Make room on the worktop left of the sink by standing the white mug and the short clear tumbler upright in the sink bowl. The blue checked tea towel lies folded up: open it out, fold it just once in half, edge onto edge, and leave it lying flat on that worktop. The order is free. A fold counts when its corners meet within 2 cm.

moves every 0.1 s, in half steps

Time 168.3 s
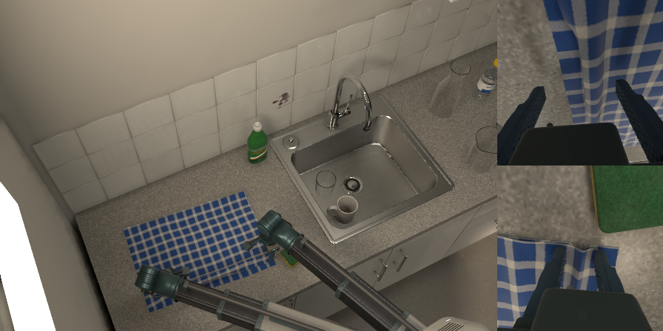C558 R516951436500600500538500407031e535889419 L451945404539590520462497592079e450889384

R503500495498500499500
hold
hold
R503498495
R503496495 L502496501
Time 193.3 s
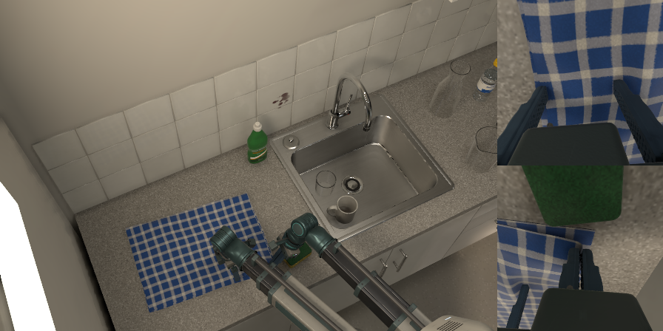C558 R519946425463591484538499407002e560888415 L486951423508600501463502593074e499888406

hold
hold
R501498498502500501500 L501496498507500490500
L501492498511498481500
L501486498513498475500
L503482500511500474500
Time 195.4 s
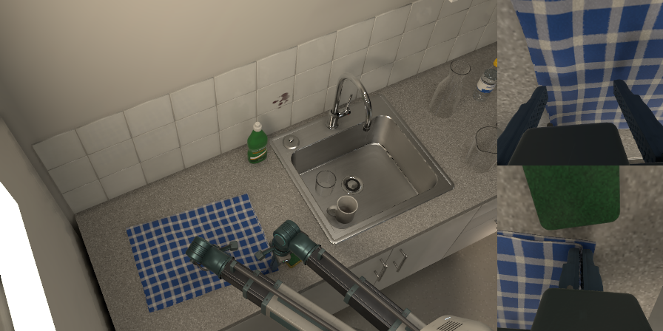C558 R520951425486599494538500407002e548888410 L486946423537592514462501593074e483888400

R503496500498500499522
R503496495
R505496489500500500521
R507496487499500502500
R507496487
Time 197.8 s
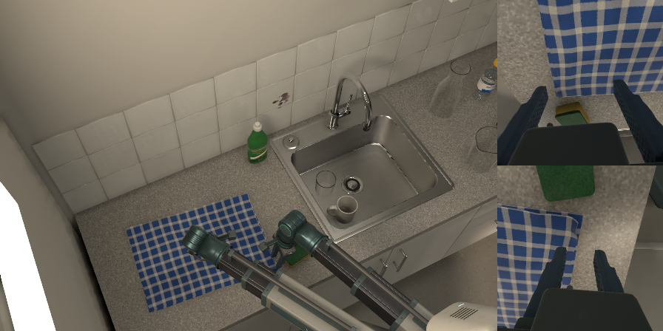C558 R522929421483598492538499407030e551867408 L486924423539591515462501593074e483867400

R501444498e499454502 L501446498e499454502
R501454498e496456499 L501456498e506456502
R501470498e496472499 L503472500e505472503
hold
hold
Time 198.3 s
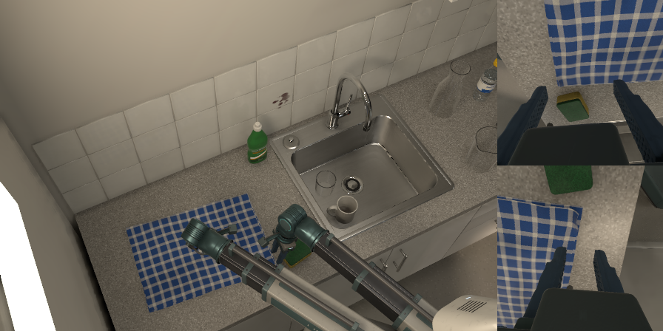C558 R522920421484599493538499407030e550858408 L486916423537592514462501593074e483858400

hold
hold
hold
hold
hold
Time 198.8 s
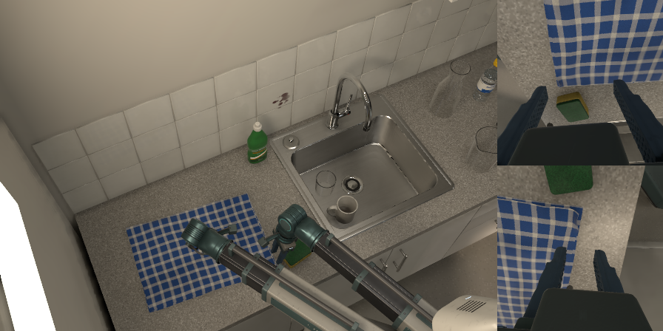C558 R522920421484598493538499407030e550858408 L486916423537592514462501593074e483858400

hold
hold
hold
hold
hold
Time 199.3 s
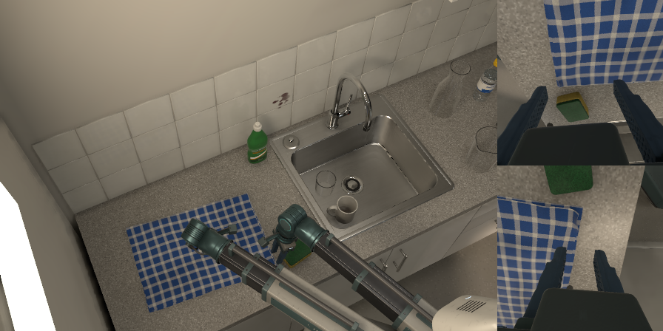C558 R522920421484598493538499407030e550858408 L486916423537592514462501593074e483858400

done
